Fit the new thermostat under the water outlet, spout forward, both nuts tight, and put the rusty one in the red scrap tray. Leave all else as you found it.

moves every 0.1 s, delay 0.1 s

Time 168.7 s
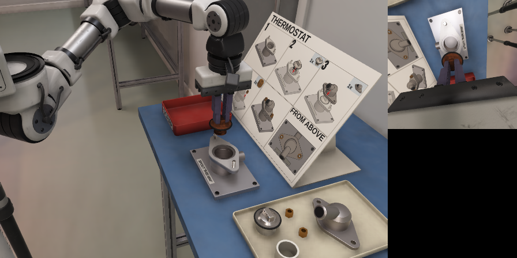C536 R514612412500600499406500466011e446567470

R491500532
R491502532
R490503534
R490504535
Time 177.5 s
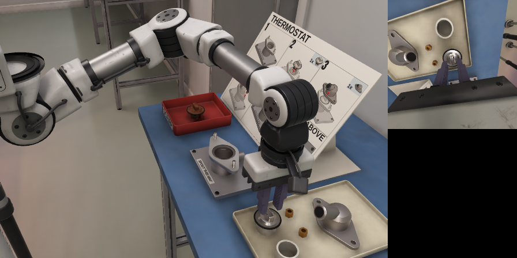C536 R537628358500600500406500466022e488571434

R500505500
R500506500
R500506500
R500506499
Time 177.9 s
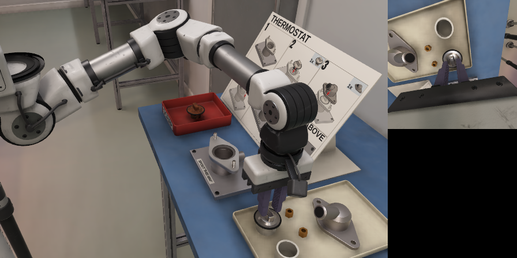C536 R537630358500600500406500466019e488572434

R500505499
R500505499
R500505500
hold
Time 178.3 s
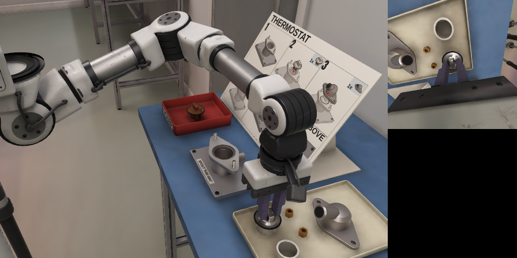C536 R537633358500600500406500466019e489573434

hold
hold
R500500500500500500481
hold
hold
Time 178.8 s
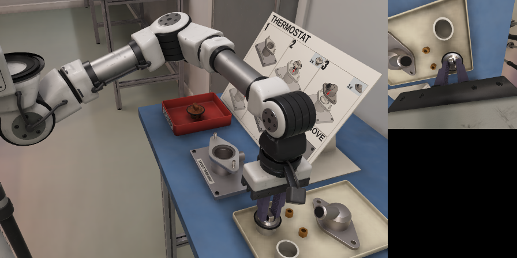C536 R537633358500600500406500466013e489573434

hold
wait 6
R500496500
R500492500
R500489500
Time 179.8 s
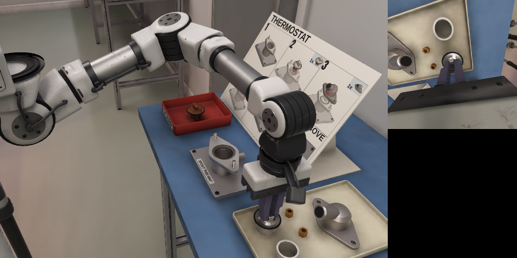C536 R537632358500600500406500466011e489572434

R500488500
R500487500
R500486500
R500486501
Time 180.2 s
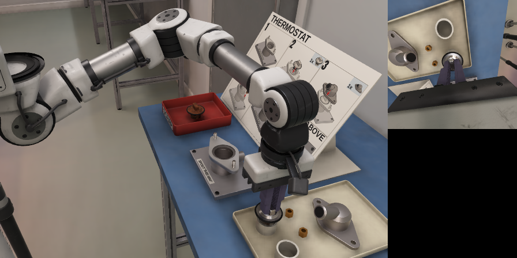C536 R537628358500600500406500466011e488571434

R499487501
R498487503
R497486506
R496486510
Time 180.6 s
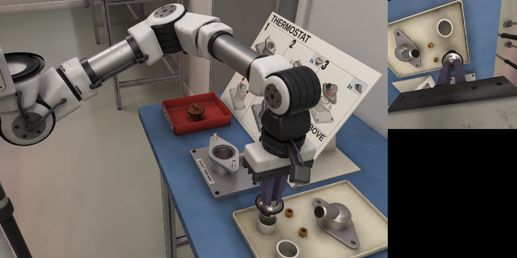C536 R537622359500600500406500466011e487568434

R494486514
R493486517
R492488519
R491490520
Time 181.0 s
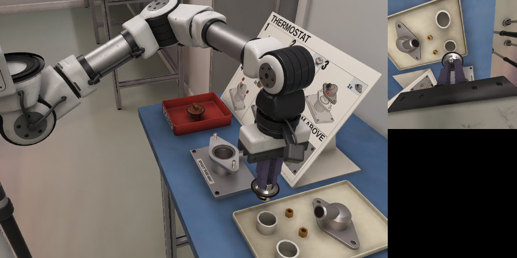C536 R534616364500600500406500466011e483565438

R491492520
R491494520
R492497519
R492498519
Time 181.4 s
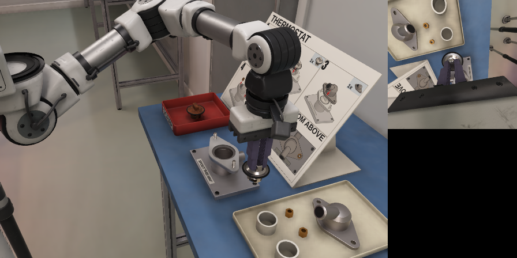C536 R531613372500600500406500466011e477564445

R492498520
R491499521
R490499521
R490499520
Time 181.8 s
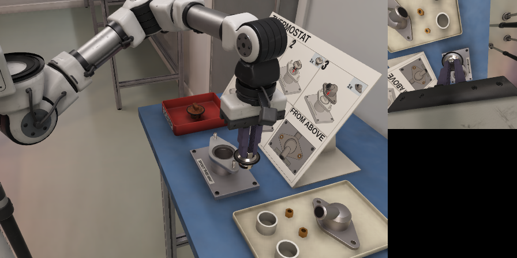C536 R526612382500600500406500466011e470564454

R491499520
R492499520
R492499519
R492500518
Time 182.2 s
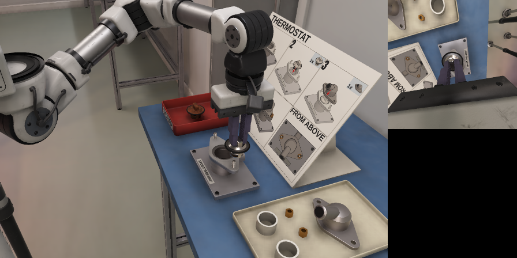C536 R522612390500600500406500466011e463565460

R492502517
R492506516
R493509516
R494512513
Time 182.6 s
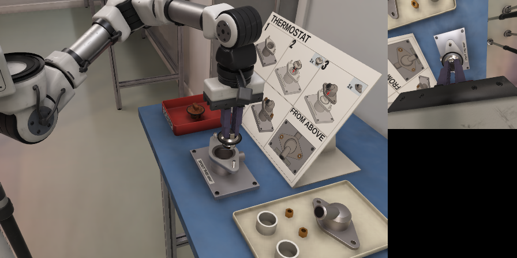C536 R519613397500600500406500466011e458567464

R496513510
R498512505
R500512502
R500512500
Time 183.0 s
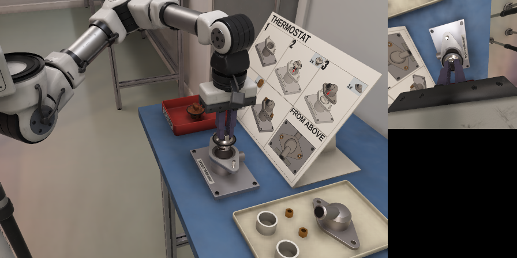C536 R517619401500600500406500466011e456569467

R500511500
R500510500
R500509500
hold
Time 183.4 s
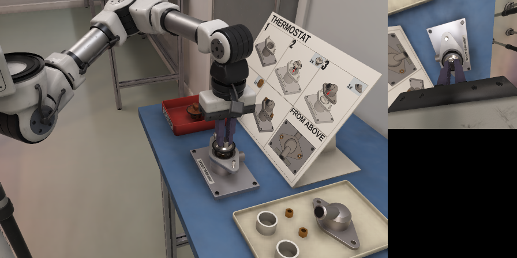C536 R518623401500600500406500466011e456571467

R500502500
hold
hold
hold
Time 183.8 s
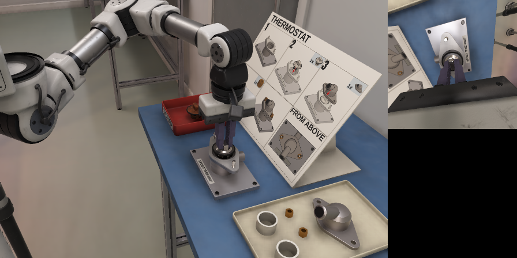C536 R518624401500600500406500466011e456572467

R500501500
R501502499
R501503499
R500503500
hold
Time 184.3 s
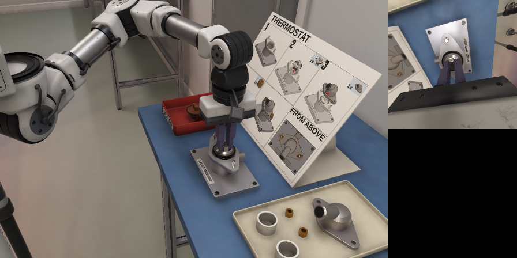C536 R518626401500600500406500466011e457572467

R500501500
R500501500
R500502500
hold
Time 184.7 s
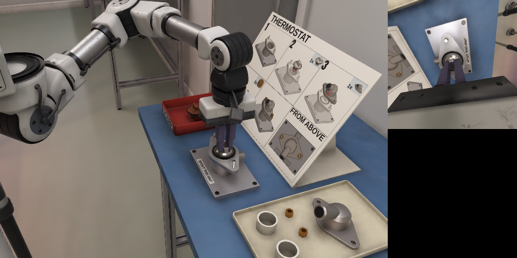C536 R518626401500600500406500466011e457572467

R500501500
R501501500
hold
R500501500
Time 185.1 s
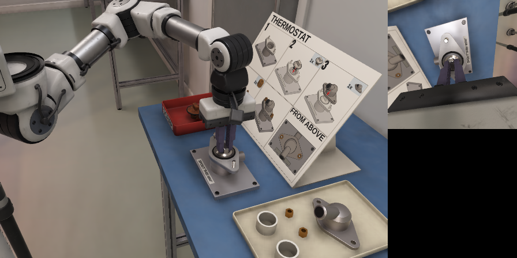C536 R518627401500600500406500466011e457573467

hold
R500502500
hold
hold
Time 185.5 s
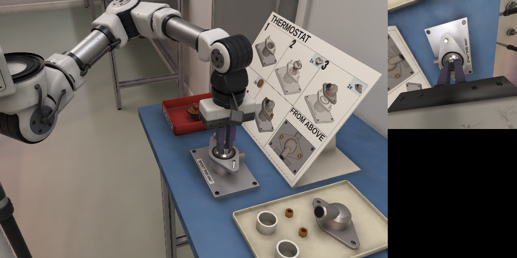C536 R518627401500600500406500466011e457573467

R500501500
hold
R500502500
hold
R500500500
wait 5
R500500500500500500514
R500500500500500500511
hold
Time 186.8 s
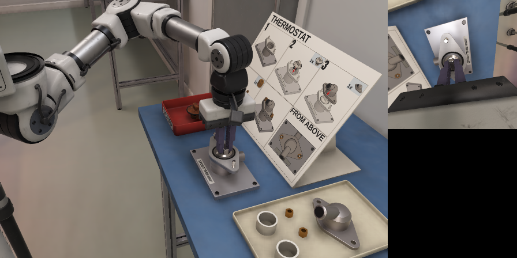C536 R518627401500600500406500466011e457573468

hold
hold
hold
hold
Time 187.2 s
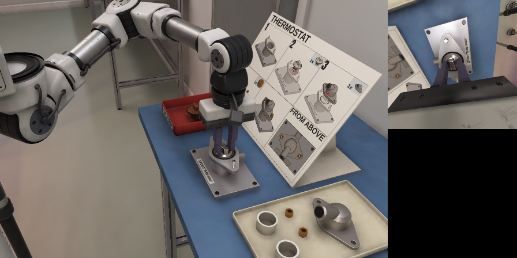C536 R518627401500600500406500466022e457573468

hold
R500493500
R499486500
R500484500
R501487499500501500500
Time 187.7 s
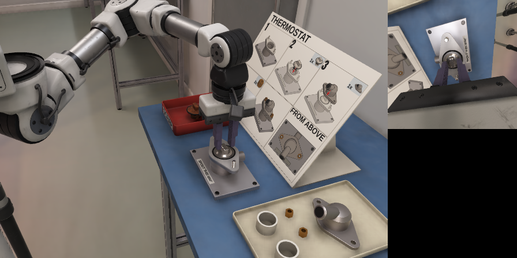C536 R518624401500600500406500466022e456571467

R503490496500503500500
R505491494500506500505
R509492491500510500500
R513493488500513500509
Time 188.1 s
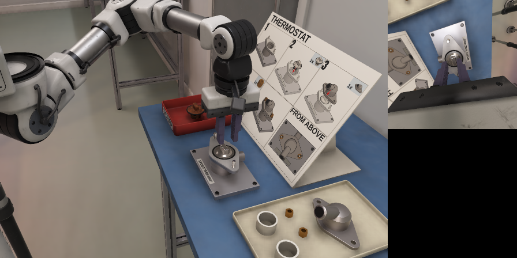C536 R519619399500600500404500472022e458570466

R516494484500516500500
R518495483500518500505
R519497482500518500500
R519498482500518500504
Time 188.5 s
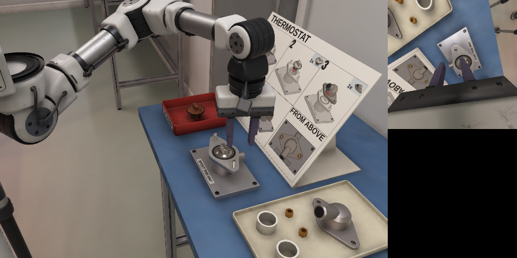C536 R526617393500600500400500496035e465570460

R519499483500518500500
R519500483500517500505
R519501482500516500500
R520501481500516499504
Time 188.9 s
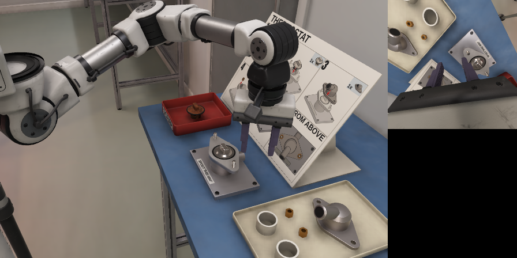C536 R535616385499600500402499521044e474572453

R521501481500517499500
R522501482500517500505
R522502482500517500500
R522502482500517499504
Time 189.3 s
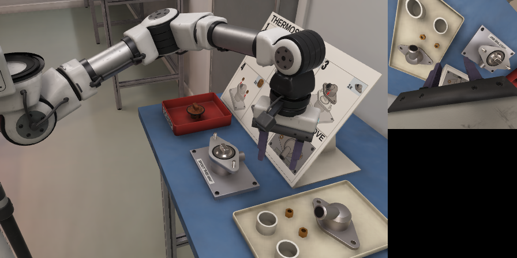C536 R544617378499600500410499545053e483574444

R522502483500517499500
R522503484500516500503
R521503485500516500500
R520503485500516499500
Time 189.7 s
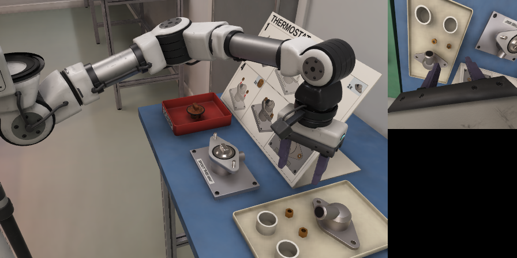C536 R553618371499600500424499565060e490576434

R519503487500515499500
R519504488500514499504
R518504490500514500500
R517504492500513500500
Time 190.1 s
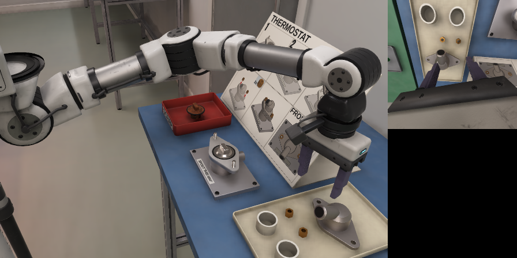C536 R561619365500600500440500580064e494577425

R516508493500512499500
R515512494500511499500
R513517495500510500500
R512519497500509500500
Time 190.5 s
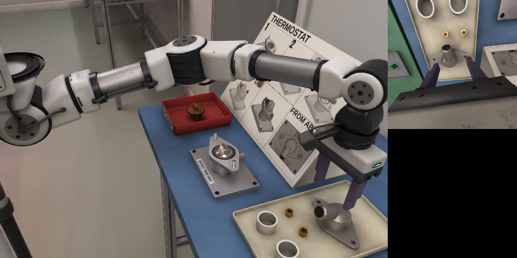C536 R568623363500600500455500589064e497580418

R511519498500508500500
R509516498500507499500
R506509498
hold
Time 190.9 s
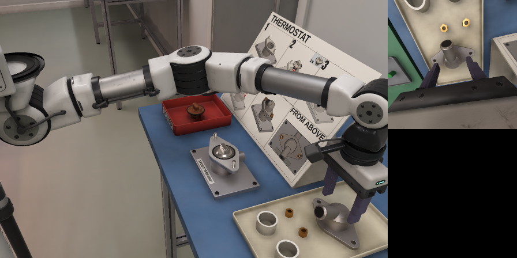C536 R572631361500600500466500594064e499584414

R500500500500500500500
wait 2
R500502500
R500505500
R500506500
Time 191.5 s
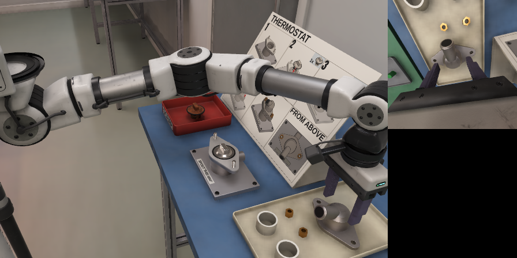C536 R572631361500600500466500594064e499584414

R500506500500500500497
R500506500
R500506500
R500506500
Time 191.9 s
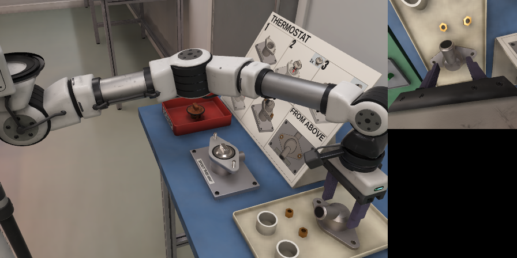C536 R572634361500600500466500594064e500586414

R500505500
R500505500
R500506500
R500506500
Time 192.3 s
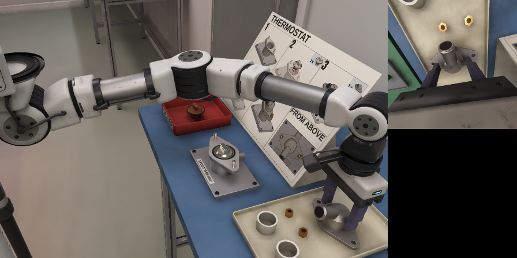C536 R572636361500600500466500594061e500587414

R499506500
R499506500
R500505500
hold
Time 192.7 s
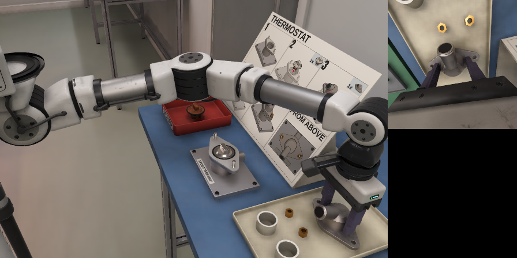C536 R572639361500600500466500594061e500588415

hold
hold
R500500500500500501460
R500500500500500501460
R500500500500500500460
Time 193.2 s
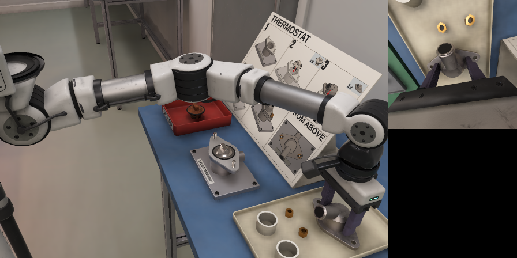C536 R572639361499600500466500594061e500588414

hold
hold
R500500500500500500490
R500500500500500500490
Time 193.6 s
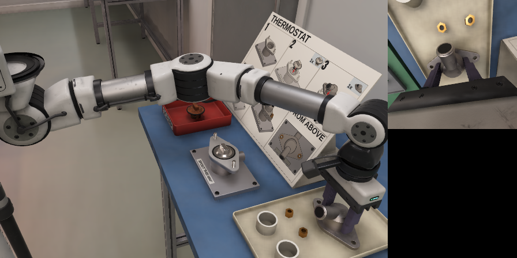C536 R572639361499600500466500594052e500588415

R500500500500500500490
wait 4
R500495500
R500490500
R500486500
R499485499
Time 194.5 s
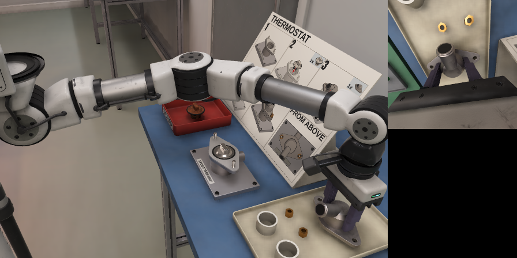C536 R572636361500600500466500594052e500587414

R498484499
R496483500
R490483500
R485484500
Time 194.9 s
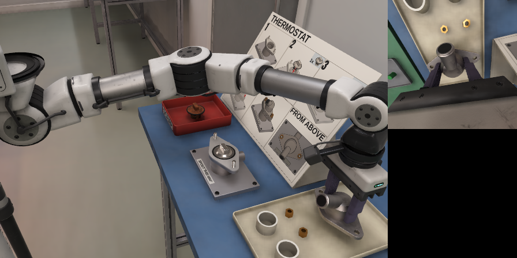C536 R571630361500600500466500594052e499584414

R481485501
R479485502
R479487503
R480489505
